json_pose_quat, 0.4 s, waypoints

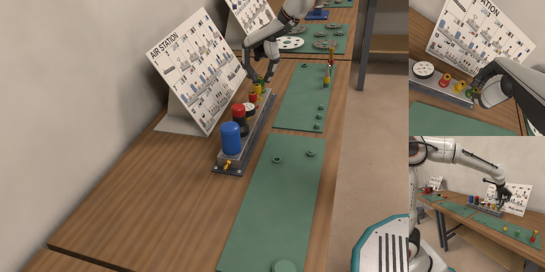R 664 -170 88, 0 0 -100, 99 -12 0, 16, tips 19 48 176, 34 84 177, 9 86 178, -15 60 80, -31 59 72. Base. Camera 396 801 598, 38 -72 -58, -92 -37 -13
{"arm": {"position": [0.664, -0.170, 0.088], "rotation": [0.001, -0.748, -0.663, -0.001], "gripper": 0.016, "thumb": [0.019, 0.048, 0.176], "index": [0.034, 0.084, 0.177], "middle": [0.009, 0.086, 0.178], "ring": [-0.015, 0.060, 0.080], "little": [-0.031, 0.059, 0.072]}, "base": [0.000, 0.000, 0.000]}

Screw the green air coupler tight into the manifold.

{"arm": {"position": [0.664, -0.171, 0.088], "rotation": [0.000, -0.774, -0.633, 0.000], "gripper": 0.000, "thumb": [0.026, 0.073, 0.167], "index": [0.032, 0.073, 0.173], "middle": [0.008, 0.072, 0.172], "ring": [-0.015, 0.061, 0.079], "little": [-0.030, 0.059, 0.072]}}
